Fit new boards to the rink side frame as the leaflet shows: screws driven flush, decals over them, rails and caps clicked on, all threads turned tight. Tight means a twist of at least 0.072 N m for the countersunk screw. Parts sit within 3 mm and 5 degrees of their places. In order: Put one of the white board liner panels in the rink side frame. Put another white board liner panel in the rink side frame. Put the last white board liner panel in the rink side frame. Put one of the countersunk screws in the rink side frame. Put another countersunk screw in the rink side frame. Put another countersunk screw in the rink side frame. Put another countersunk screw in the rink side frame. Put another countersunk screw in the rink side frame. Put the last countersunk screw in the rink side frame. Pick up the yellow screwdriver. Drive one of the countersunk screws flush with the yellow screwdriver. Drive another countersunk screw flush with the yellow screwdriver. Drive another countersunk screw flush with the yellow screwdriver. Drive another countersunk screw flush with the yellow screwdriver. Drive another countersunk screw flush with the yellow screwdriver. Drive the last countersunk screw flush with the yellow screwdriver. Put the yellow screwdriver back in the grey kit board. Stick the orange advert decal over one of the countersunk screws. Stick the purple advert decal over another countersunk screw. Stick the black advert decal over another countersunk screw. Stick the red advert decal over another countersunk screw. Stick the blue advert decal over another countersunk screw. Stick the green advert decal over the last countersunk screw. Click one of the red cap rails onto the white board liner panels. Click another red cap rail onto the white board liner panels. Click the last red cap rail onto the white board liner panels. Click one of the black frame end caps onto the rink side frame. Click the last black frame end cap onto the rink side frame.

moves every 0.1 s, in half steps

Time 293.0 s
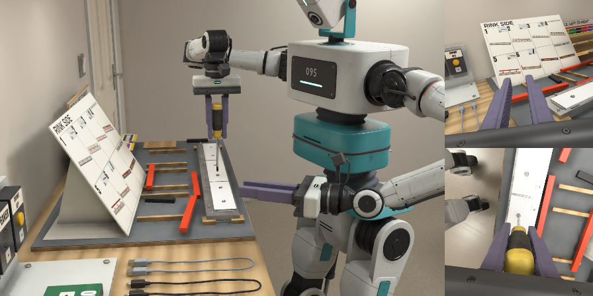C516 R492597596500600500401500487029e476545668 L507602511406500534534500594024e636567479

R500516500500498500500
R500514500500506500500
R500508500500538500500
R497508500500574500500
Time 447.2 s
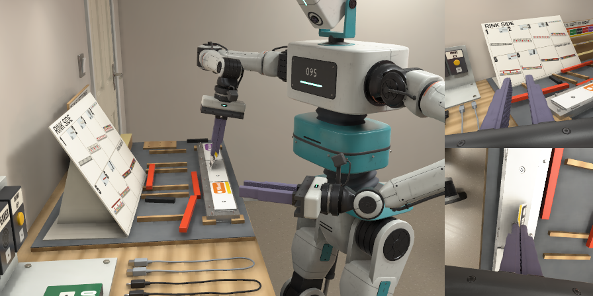C516 R490618622483598498402483491000e485550696 L507602511406500533533500594024e636567479

R520526503502500484500
R510522500501500486500
R504520501500500490500
R502516501500500493500
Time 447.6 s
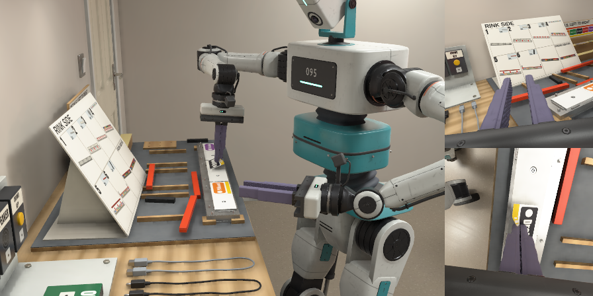C516 R493623622492600499401492491000e485552696 L507602511406500533533500594024e636567479

R500514500
R500512500
hold
hold
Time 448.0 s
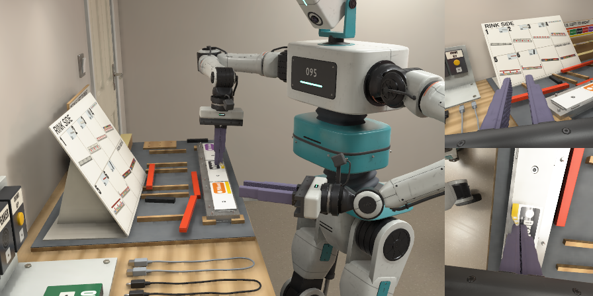C516 R493625622493600499401493491000e485553696 L507602511406500533533500594024e636567479

R498500499
hold
R500500500501500498500
R499498502501500491500
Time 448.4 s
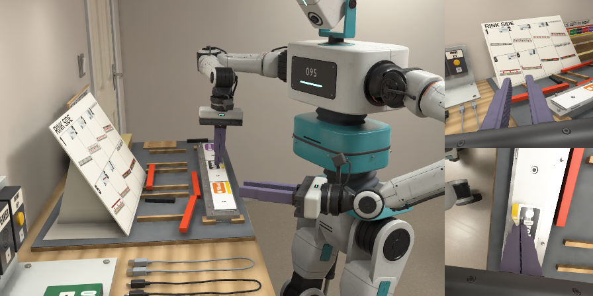C516 R492625622494600500401494491000e485553696 L507602511406500533533500594024e636567479

R499496502501500486500
R499500502
R500504500
R500510500
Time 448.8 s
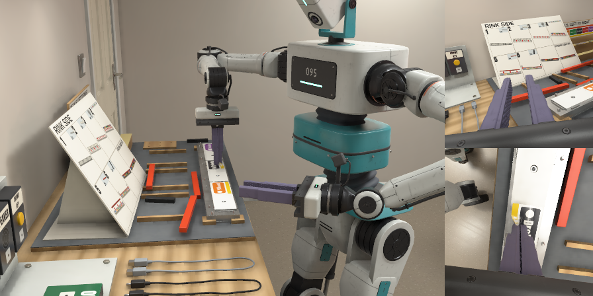C516 R492625622500600500400500491000e485554697 L507602511406500533533500594024e636567479

R500514500
R500518500
R500522500
R500524500
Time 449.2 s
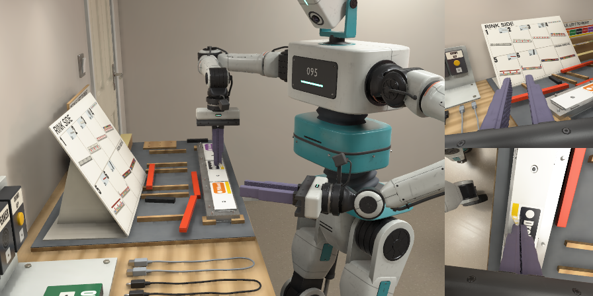C516 R492625622499600500400499491000e485554697 L507602511406499533533500594024e636567479

hold
hold
R500510500
R500498500
R500496500
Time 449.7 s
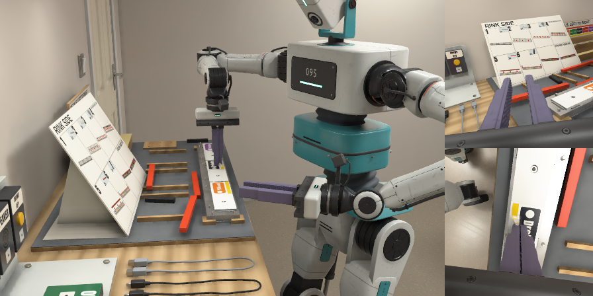C516 R492625622500600500400500491000e485554697 L507602511406500533533500594024e636567479

hold
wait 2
R500496500500500500538
hold
hold
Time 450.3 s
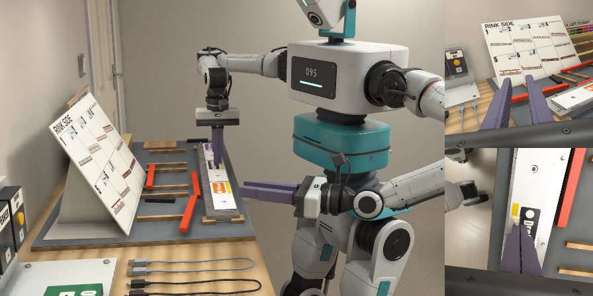C516 R493625622500600500400500491003e485554697 L507602511406500533533500594024e636567479

hold
hold
hold
R500500500
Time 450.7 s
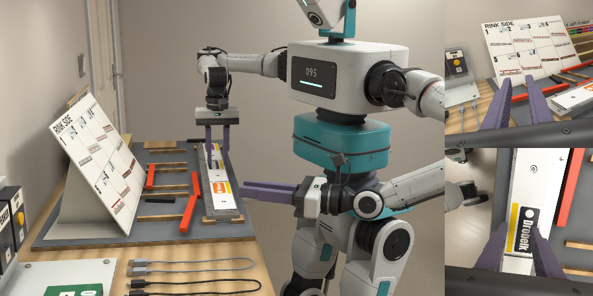C516 R492624622500600500400500491038e485554697 L507602511406500533533500594024e636567479

R500494500
R497490498500500500473
R491494499
R488502499
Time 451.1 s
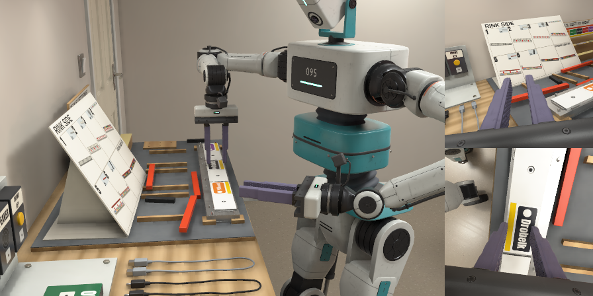C516 R491623622500600500400500491038e485553697 L507602511406500533533500594024e636567479

R493516500
R498526499
R502508487
R503492472e486490472
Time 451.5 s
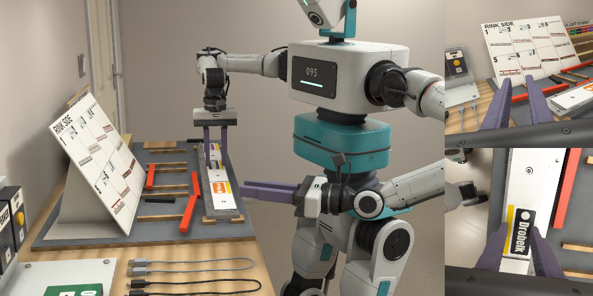C516 R491625620500600500400500491026e484554696 L507602511406500533533500594024e636567479

R502492464500500500500
R503498465
R503512480
R498520496
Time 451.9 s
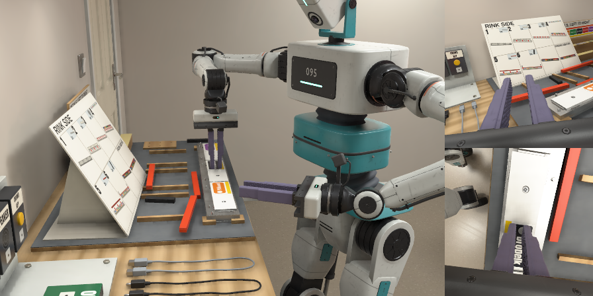C516 R491625614500600500400500491011e481553689 L507602511406500533533500594024e636567479

R499504514
R497492535
R493490567
R493496584
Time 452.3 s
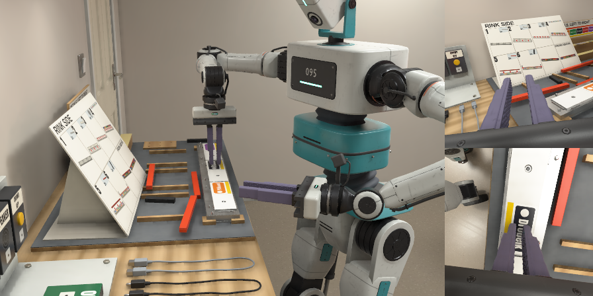C516 R490624624500600500400500491011e485553697 L507602511406500533533500594024e636567479

R496510559
R499520519
R500516500
hold
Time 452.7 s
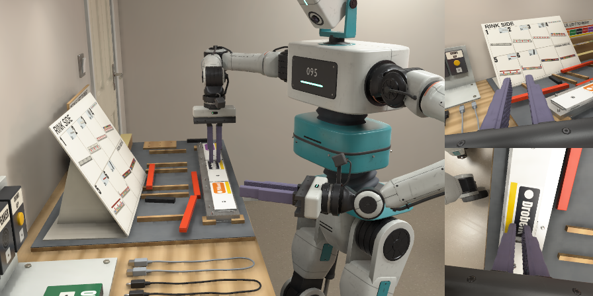C516 R490625629500600500400500491011e490554705 L507602511406500533533500594024e636567479

hold
R494488498500500500503
R481466499499500504500
R447462501498500513500
